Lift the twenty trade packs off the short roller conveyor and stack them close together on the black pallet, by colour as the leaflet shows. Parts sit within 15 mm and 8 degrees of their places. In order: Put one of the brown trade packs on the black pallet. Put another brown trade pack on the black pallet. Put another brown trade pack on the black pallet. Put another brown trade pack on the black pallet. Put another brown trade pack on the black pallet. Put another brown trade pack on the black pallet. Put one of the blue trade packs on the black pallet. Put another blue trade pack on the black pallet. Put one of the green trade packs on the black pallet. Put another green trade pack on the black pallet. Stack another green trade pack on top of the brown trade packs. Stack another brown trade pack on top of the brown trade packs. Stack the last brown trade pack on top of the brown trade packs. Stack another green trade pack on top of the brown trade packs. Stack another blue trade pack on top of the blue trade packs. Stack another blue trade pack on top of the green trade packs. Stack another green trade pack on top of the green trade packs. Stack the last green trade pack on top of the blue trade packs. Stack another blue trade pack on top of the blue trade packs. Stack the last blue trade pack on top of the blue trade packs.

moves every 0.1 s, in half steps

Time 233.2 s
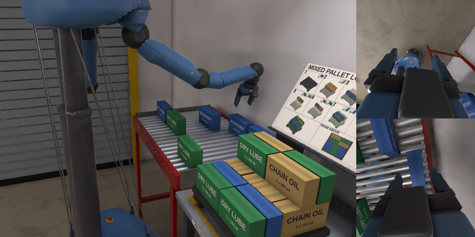C520 R592624659485591540594500535076e528576603 L344648763500600500592500538094e372606690

R500540500e500542498 L498542498e500542500
R500540500e500542498 L498540500e500542500
R500540500e500542498 L500538500e500540500
R500534500e500540500 L500534500e500540502
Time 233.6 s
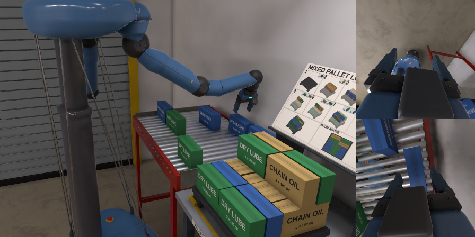C520 R592633659485591540594500535076e528585603 L344658763500600500592500538094e372615690

R500522498e500534500 L500522500e500534502
hold
hold
hold
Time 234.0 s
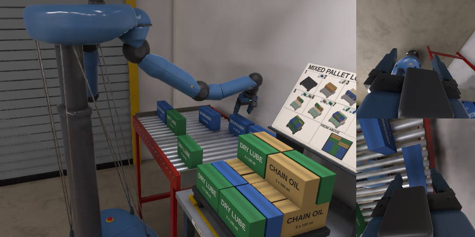C520 R592636659485591540594500535076e528589603 L344660763500600500592500538094e372619690

hold
hold
R498512498
R496522496
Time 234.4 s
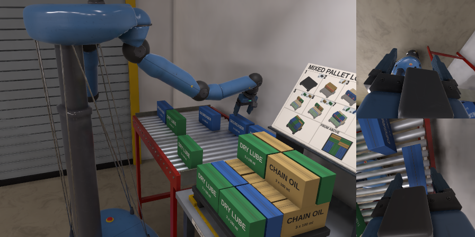C520 R592637659485591540594500535076e528590603 L344660763500600500592500538094e372619690

R499530494
R501532494
R498530496
R498526498
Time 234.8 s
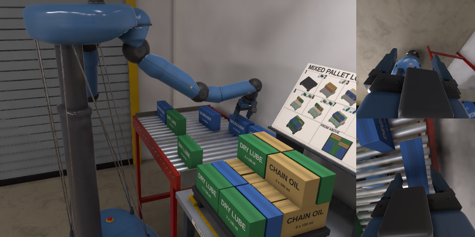C520 R592644658485591540594500535076e527591602 L344660763500600500592500538094e372619690

R500520498
R500514500
R500506500
hold
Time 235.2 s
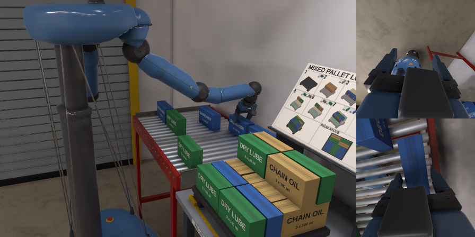C520 R592647657485591540594500535076e527591602 L344660763500600500592500538094e372619690

R500500500502500500460
R500500500502500500460
R500500498500500500460
hold
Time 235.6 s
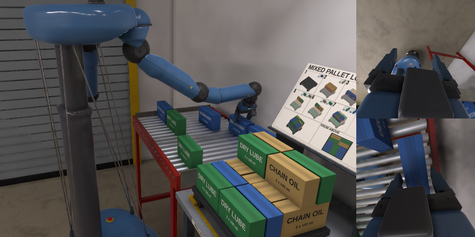C520 R592647657485590540594500535076e527591602 L344660763500600500592500538094e372619690

hold
R500498500500500500460
R498498500500500500490
R498500500500500500490
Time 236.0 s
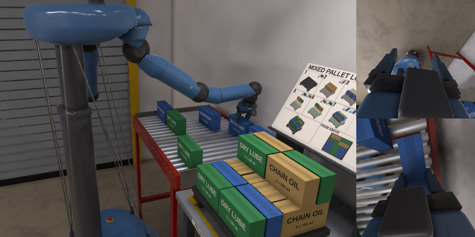C520 R592647657485590540594500535055e527591602 L344660763500600500592500538094e372619690

R498500500500500500490
hold
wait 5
R500494500 L500496500
R500482500e502480500 L500482500e500482500
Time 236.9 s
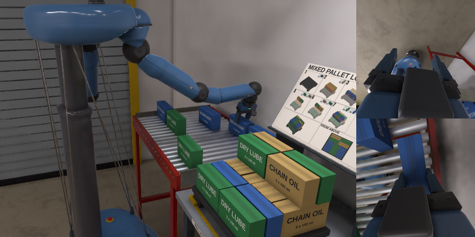C520 R592647657485590540594500535055e527591602 L344660763500600500592500538094e372619690

R500462502e502462500 L500466500e500464500
R500450500e500454500 L498456500e500456500
R498452498e500458500 L498458498e500458500
R500460498e500462500 L498466498e500464498
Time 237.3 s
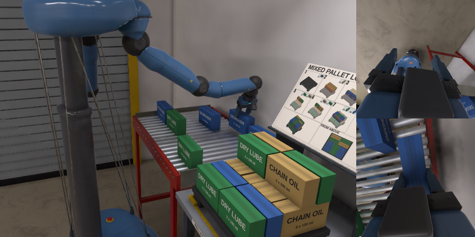C520 R592638657485590540594500535055e527582602 L344651763500600500592500538094e372611690

R500478498 L500482500
L500496500
hold
hold
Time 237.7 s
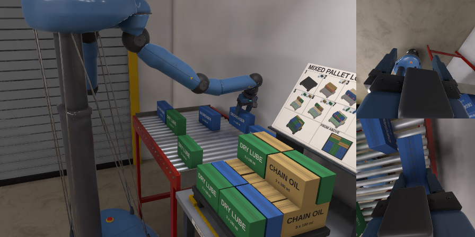C520 R592636657485590540594500535055e527580602 L344649763500600500592500538094e372608690

hold
R498484500
R496474500
R490464497504500498500
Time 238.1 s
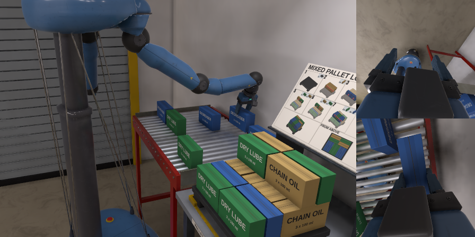C520 R592634657485590540594500535055e527580602 L344649763500600500592500538094e372608690

R483458492506500497500
R471450489511500493500
R460442483513502491500
R450432476517504490500
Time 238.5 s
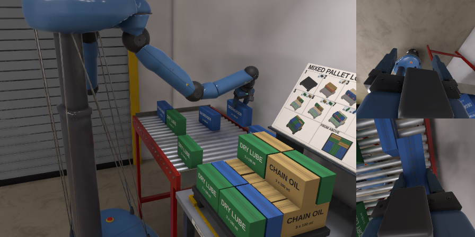C520 R586623655490588546594493534055e520590598 L344649763500600500592500538094e372608690

R447424470519504488500
R446424460519508488500
R449426450517512488500
R457434439516516488500
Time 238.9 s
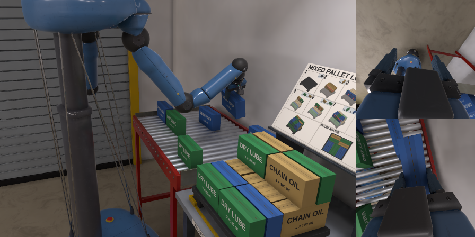C520 R574607646502581558594480526055e509601590 L344649763500600500592500538094e372608690

R468448430513520489500
R479462421511526493500
R488472414507530495500
R495476405505534493500
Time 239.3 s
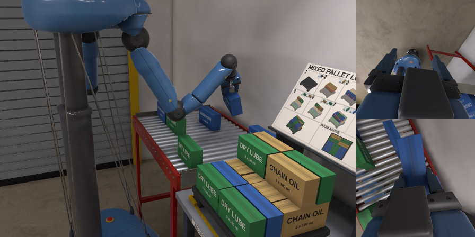C520 R569598629518576562596472506055e500608581 L344649763500600500592500538094e372608690

R500478397505536493500
R500478391505536494500
R499478389505536494500
R499480389503536494500
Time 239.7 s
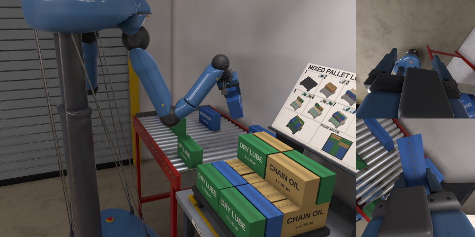C520 R569594605538573557592468479055e493611572 L344649763500600500592500538094e372608690

R499480389503536494500
R499480387503536494500
R501482387501534494500
R501482387500532496500
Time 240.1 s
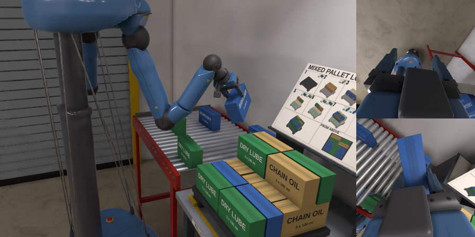C520 R568590581555570546582465455055e489612566 L344649763500600500592500538094e372608690

R503482388500532496500
R503482386500532496500
R503482386500530498500
R505482384500528498500
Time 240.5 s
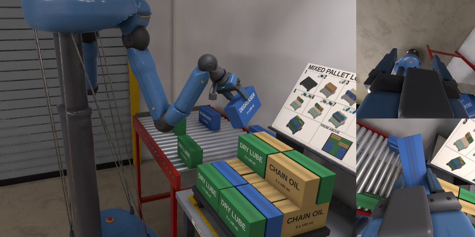C520 R569586557565569532569464437055e490611558 L344649763500600500592500538094e372608690

R507482384500528498500
R507482384500526498500
R507484384500524500500
R509484384500522502500
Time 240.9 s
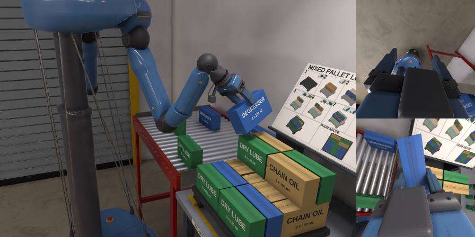C520 R570583532570569519556464425055e492608548 L344649763500600500592500538094e372608690

R511484387500520502500
R511486388502520502500
R511486388502520502500
R509488388502518504500
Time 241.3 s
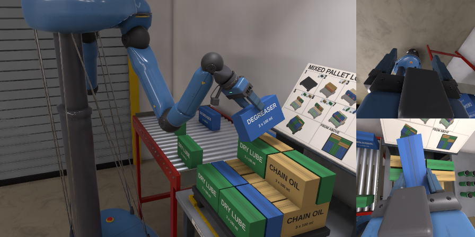C520 R573581507570570510545467417055e496602536 L344649763500600500592500538094e372608690

R507490388503516506500
R503492388505516509500
R499494387505516511500
R493498388507514513500
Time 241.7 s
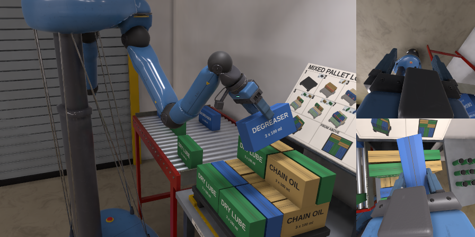C520 R574580483566575505538473411055e500592524 L344649763500600500592500538094e372608690

R488502392510512517500
R479506401512508521500
R474514412513504524500
R474524425513502524500
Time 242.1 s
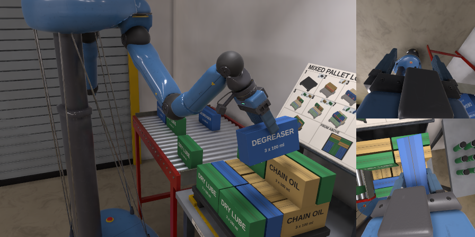C520 R570582461553584509536487408055e502578511 L344649763500600500592500538094e372608690

R477534437511500523500
R486546450508500517500
R496554463507500513500
R503562474
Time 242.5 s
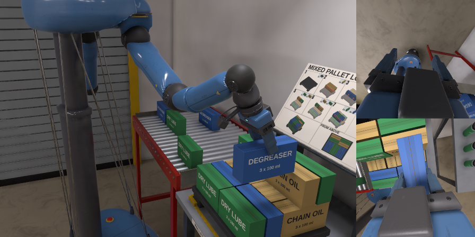C520 R568593450541590516537499407055e503568504 L344649763500600500592500538094e372608690

R510564483500500502500
R511564491
R511556493
R509550493
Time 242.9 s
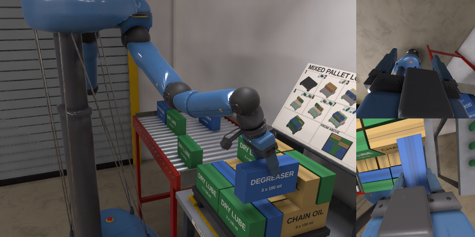C520 R570607447540590516537500407055e504567504 L344649763500600500592500538094e372608690

R509542493
R511534495
R511528495
R509524495
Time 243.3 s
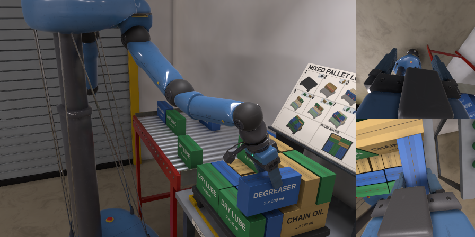C520 R572616446540590516537500407055e505565504 L344649763500600500592500538094e372608690

R505520494
R502512496500500500500
R500506500
R500502500
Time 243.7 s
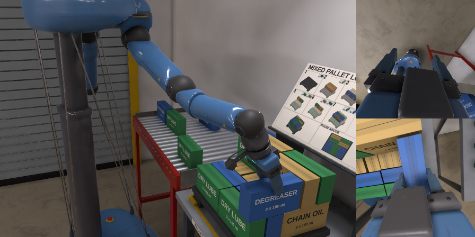C520 R573620445540590516537500407055e506561502 L344649763500600500592500538094e372608690

hold
hold
hold
R500502500500500500521
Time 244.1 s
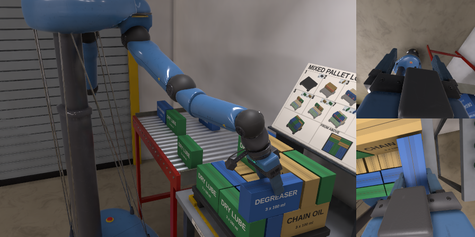C520 R573620445540590516537500407055e506561502 L344649763500600500592500538094e372608690

hold
hold
hold
hold
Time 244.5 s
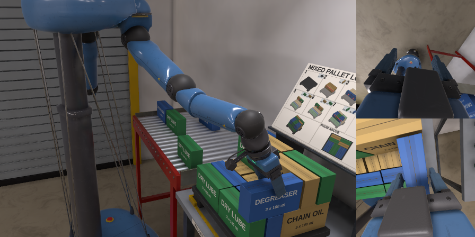C520 R573620445540590516537500407076e506561502 L344649763500600500592500538094e372608690

hold
hold
R498498500
R498496500
R500492500
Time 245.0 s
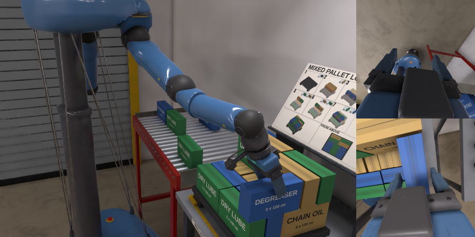C520 R573620445540590516537500407076e506561502 L344649763500600500592500538094e372608690

R500486500
R500482500
R500478500
R500474500
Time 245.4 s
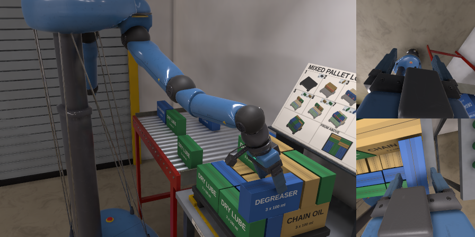C520 R573616445540590516537500407076e506561503 L344649763500600500592500538094e372608690

R500472500
R500468500
R500468500
R500472500
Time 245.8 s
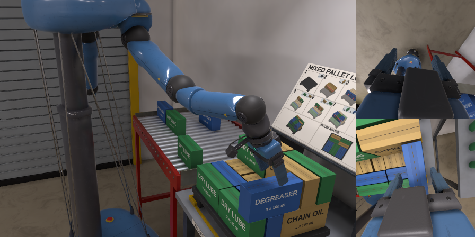C520 R573609445540590516537500407076e506561502 L344649763500600500592500538094e372608690

R500480500
hold
hold
hold
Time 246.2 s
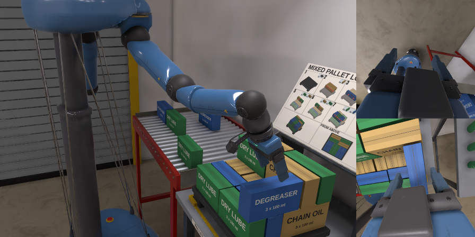C520 R573607445540590516537500407076e506561502 L344649763500600500592500538094e372608690

R500498514500502500500
R503496530500506500500
R504498551500512500500
R506500567500516500500
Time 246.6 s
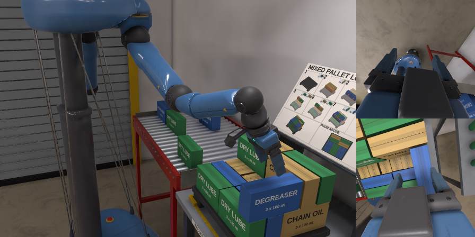C520 R574606453541590513531500405076e505571507 L344649763500600500592500538094e372608690

R508502586502518500500
R509502596502520500500
R510502604500522500500
R512502606500522500500
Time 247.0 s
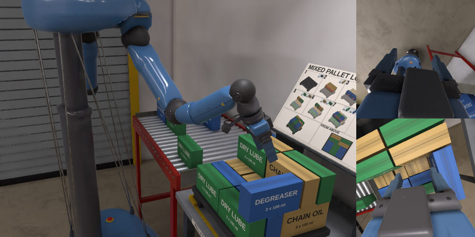C520 R576606474543590506515499401076e503588522 L344649763500600500592500538094e372608690

R514502606502522500500
R516500607502522500500
R516500607502520500500
R516500607502520500500
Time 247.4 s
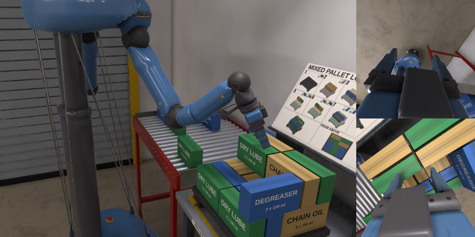C520 R579606498543590499498500400076e502599537 L344649763500600500592500538094e372608690

R516500605502520500500
R516500605500520500500
R516500605500520500500
R516498607502520500500
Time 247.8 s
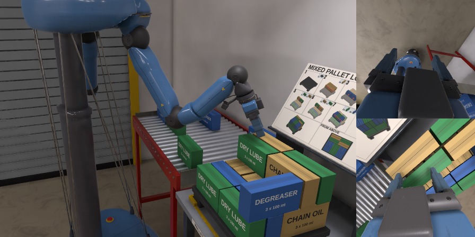C520 R582606521542590492482500402076e502604551 L344649763500600500592500538094e372608690

R516500605502522500500
R516502603500522500500
R519506601500522502500
R519510601502522502500
